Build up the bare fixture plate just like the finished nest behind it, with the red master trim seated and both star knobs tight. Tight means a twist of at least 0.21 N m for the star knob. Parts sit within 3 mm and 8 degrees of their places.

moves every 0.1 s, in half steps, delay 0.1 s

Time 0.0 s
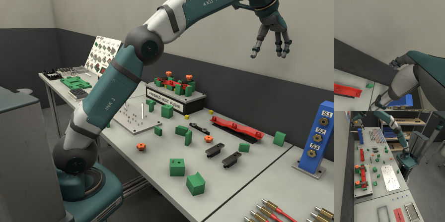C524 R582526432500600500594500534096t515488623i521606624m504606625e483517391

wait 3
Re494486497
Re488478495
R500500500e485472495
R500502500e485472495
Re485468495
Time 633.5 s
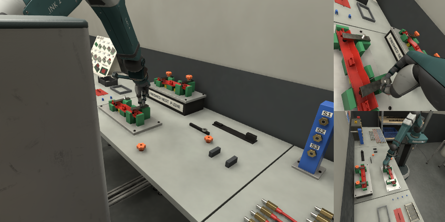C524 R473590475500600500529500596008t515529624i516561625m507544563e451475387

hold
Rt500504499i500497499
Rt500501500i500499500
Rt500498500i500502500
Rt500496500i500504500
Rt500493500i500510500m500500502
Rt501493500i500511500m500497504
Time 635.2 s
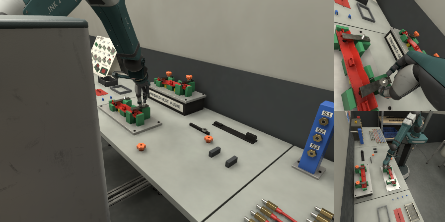C524 R473589475500600500529500596020t516522624i516571625m506543574e450474386

R531454489500506500500
R561468481500512500500
R584488473500516500500
R591506466500518500500
R596514458500518500500
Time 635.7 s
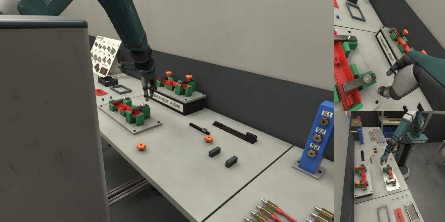C524 R486581470500600500537500593020t515522624i516571625m506543574e456470381

R598514457500518500500
R601516458500518500500
R599520459500518500500
R599520459500518500500
R594516459500516500500
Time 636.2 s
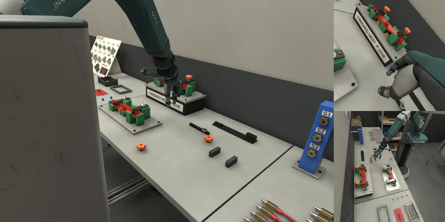C524 R510586461499600500552500586020t515522624i516571625m506543574e467474378

R596512458500516500500
R597512460500516500500
R597520460502516499500
R592530463502516499500
R566550474
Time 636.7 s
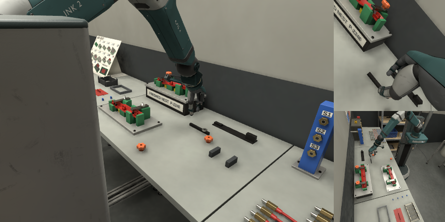C524 R534590451500600500564500577020t515522624i516571625m506543574e478480375

R537564488499504498500
R514554496
R503532498
R501516497
R500512500
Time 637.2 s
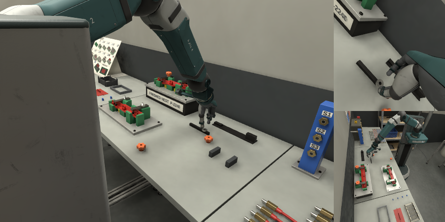C524 R541602449500600500566500575020t515522624i516571625m506543574e482488377

hold
hold
R499500498
hold
hold
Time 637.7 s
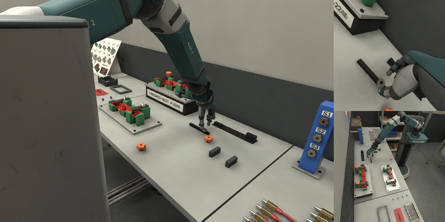C524 R541603449500600500566500575020t515522624i516571625m506543574e482489377

R498504501
R497510499
R497514499
R498512501
R498510501
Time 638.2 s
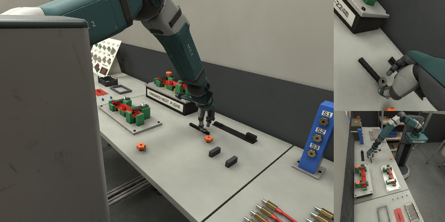C524 R541605449500600500566500575020t515522624i516571625m506543574e483491378

R500510500
R500510500
R500508500
hold
hold
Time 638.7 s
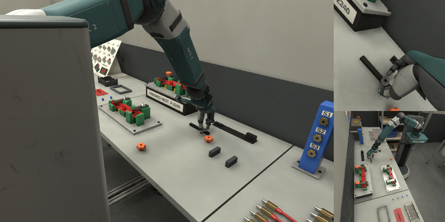C524 R541607449500600500566500575020t515522624i516571625m506543574e483492378

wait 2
R500500500t500504499i500495499m500500499
Rt500499500i499500500m500501500
Rt500503500i500496500m500500499
Rt500501501i500499501m500500501
R500500500t500502500i500498500
Rt500502500
Rt500503500i500496499
Ri500497500
